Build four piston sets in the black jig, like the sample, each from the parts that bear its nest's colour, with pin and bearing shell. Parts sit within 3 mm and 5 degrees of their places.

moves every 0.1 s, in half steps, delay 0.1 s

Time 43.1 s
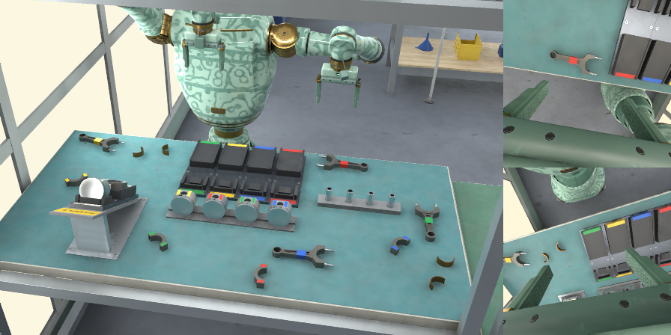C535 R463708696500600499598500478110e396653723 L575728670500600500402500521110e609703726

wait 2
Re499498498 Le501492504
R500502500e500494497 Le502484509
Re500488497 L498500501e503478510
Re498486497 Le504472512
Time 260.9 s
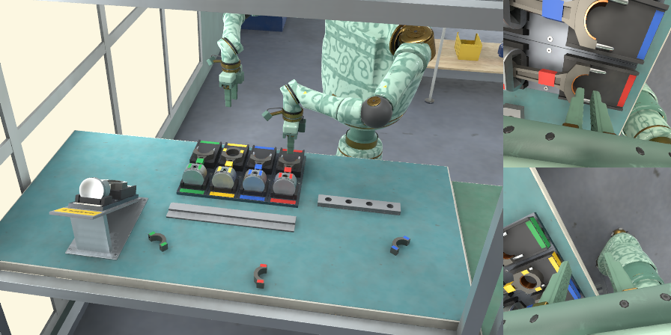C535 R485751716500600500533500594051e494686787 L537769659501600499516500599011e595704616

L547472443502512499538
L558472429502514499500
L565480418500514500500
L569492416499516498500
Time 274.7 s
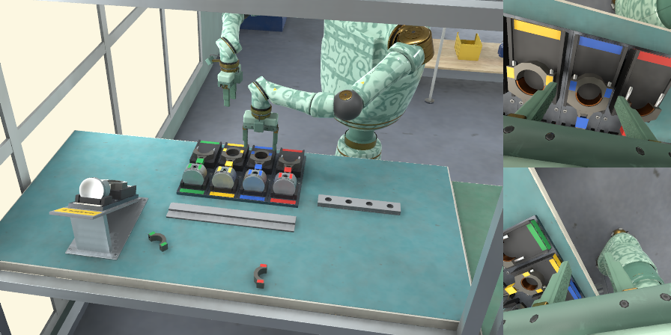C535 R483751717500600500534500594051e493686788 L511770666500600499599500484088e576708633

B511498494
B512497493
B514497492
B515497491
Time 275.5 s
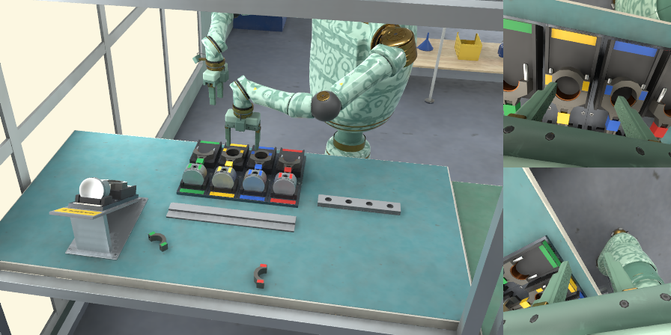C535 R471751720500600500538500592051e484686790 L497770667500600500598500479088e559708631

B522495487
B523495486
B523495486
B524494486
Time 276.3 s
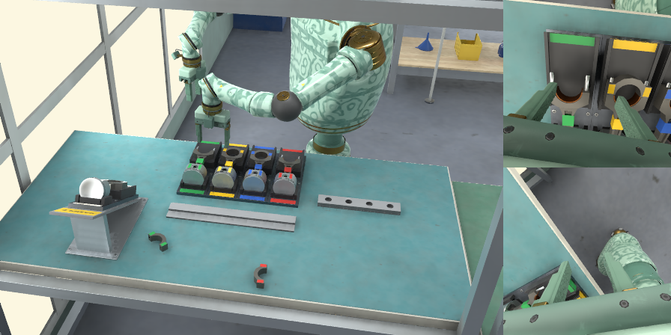C535 R450751726500600500546500589051e469686795 L471770672500600499596500471088e530708630

B527494484
B527493484
B526493484
B526494485
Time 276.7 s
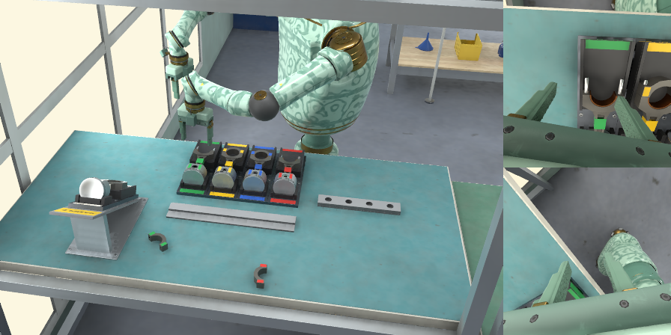C535 R436751731500600500551500586051e461686798 L455770676500600500594500466088e513708631

B526494485
B526494485
B525494485
B524494485
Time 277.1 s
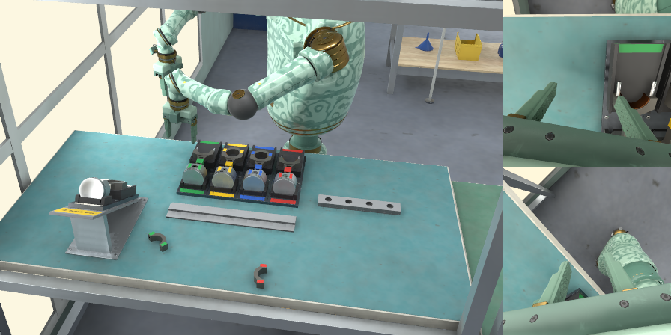C535 R427751735500600500555500584051e453686802 L443770679500600500592500462088e497708632

B524495486
B523495486
B522495487
B520495488
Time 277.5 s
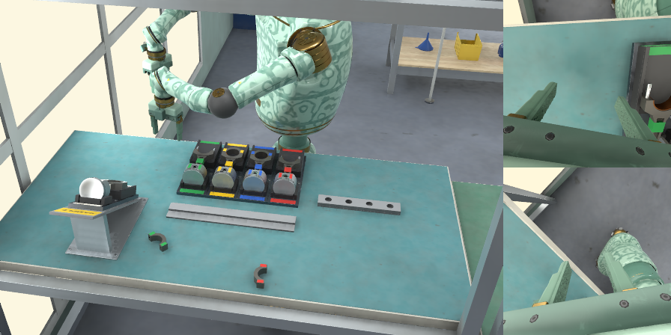C535 R415751741500600500559500581051e445686806 L428770684500600500590500457088e483708634

B519495488
B518496489
B517496490
B515496491
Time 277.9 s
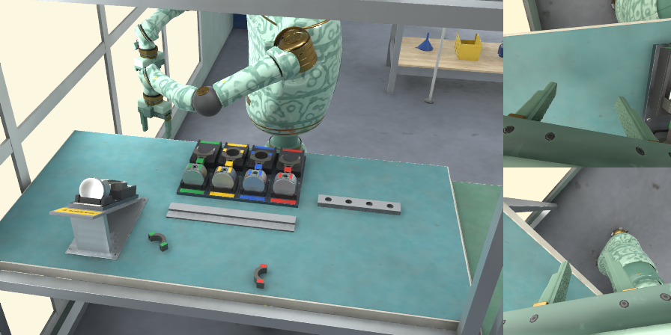C535 R408751745500600500561500579051e440686809 L419770688500600499589500454088e471708636

B514497492
B512498493
B510498494
B509498495
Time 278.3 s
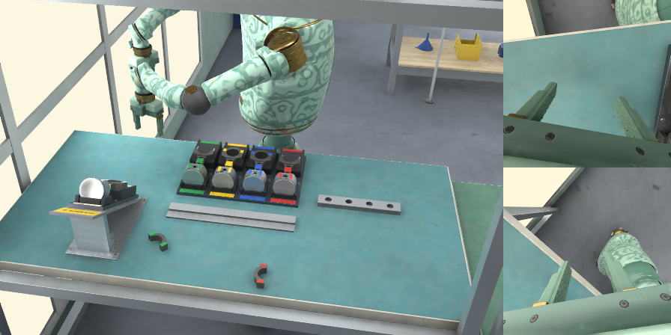C535 R403751748500600500563500578051e436686811 L413770690500600499588500452088e462708638

B507498496
B505499497
B503499498
hold
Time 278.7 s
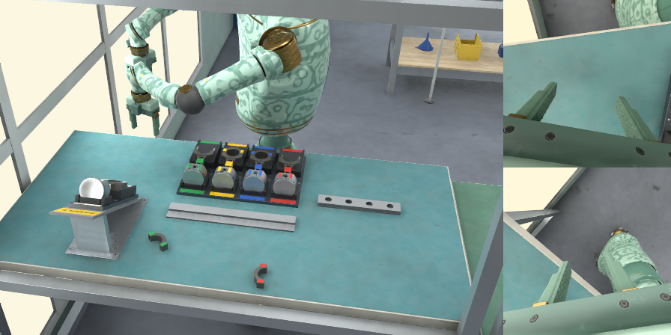C535 R400751750500600500564500577051e434686813 L409770692500600499587500451088e458708639

hold
L508496491500496500500
L516494478500492500500
L527492456500486500500
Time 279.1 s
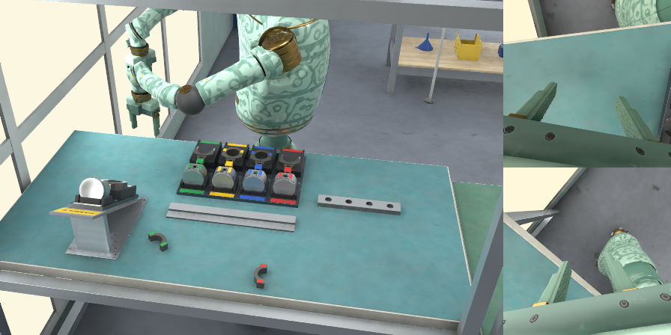C535 R400751750500600500564500577051e433686813 L409769692500600499588500452088e458708638

L539488439500480500500
L549484426500474500500
L553482418500472497500
L556482413500470497500
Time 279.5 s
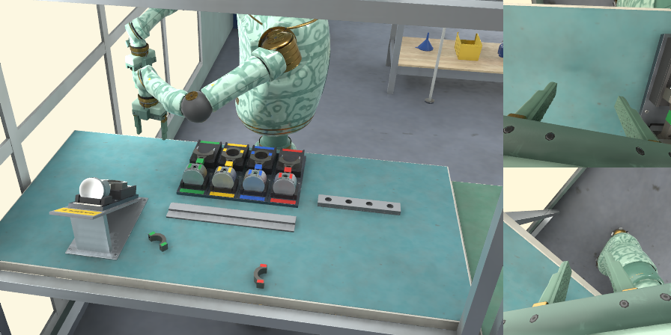C535 R400751750500600500564500577051e433686813 L417767679499600499594501465088e464706624

L556482413499470498500
L556484413499470498500
L556484413500470497500
L556486413500470497500
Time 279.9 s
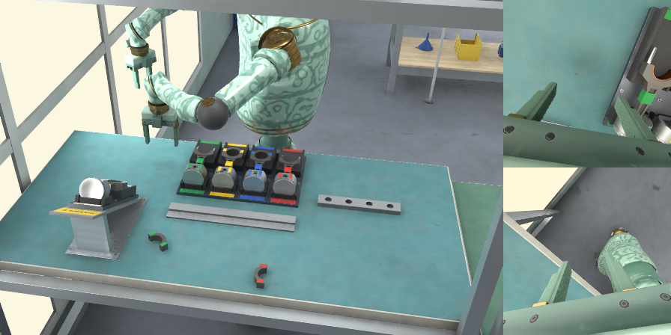C535 R400751750500600500564500577051e433686813 L430763658499600499599501490088e476702607

L555492414500470497500
L555496411499468498500
L556496413500468500500
L556496413500470500500
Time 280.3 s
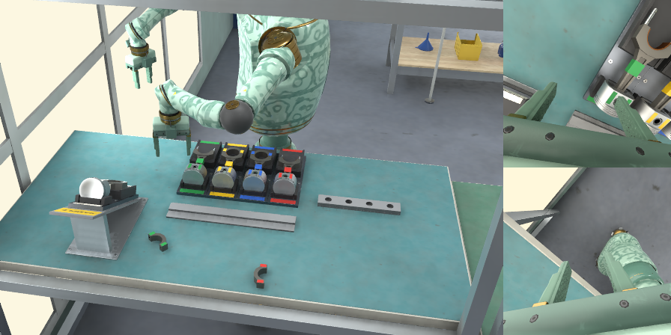C535 R400751750500600500564500577051e433686813 L442761639500600499599501513088e494697594

L555498414500470497500
L553500415500470497500
L553502412500470500500
L553506412500470500500
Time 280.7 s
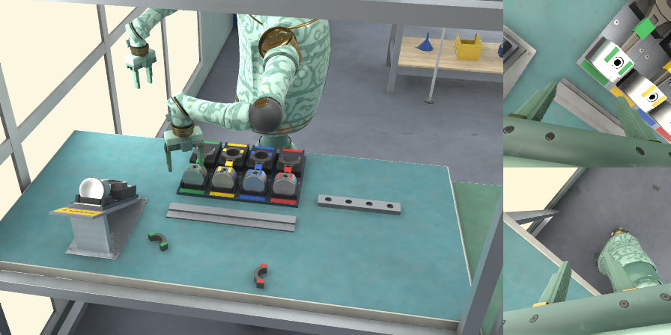C535 R400751750500600500564500577051e433686813 L453761620500600500593500536088e513691586

L555508414500470500500
L553512415499470498500
L552512414499470498500
L552512414500470500500
